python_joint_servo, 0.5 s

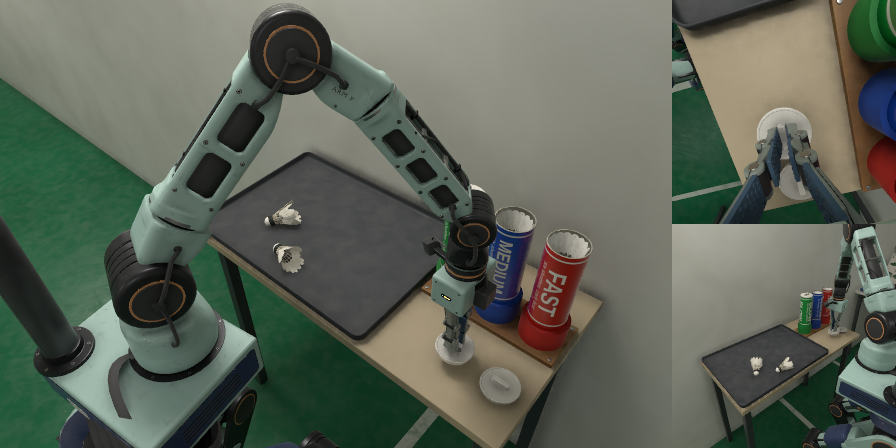R joints 29 37 -21 110 21 37 36, 349 -333 63, 0 0 -100, 99 -16 0, 9. Torso joints 280. Camera -214 -517 845, 60 46 -66, 56 -82 -6
arm.servo_j([0.509, 0.638, -0.369, 1.927, 0.363, 0.642, 0.624])
arm.gripper.move(0.009)
torso.move(0.280)

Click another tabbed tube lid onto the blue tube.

arm.servo_j([0.438, 0.487, -0.448, 1.872, 0.271, 0.844, 0.707])
arm.gripper.move(0.007)
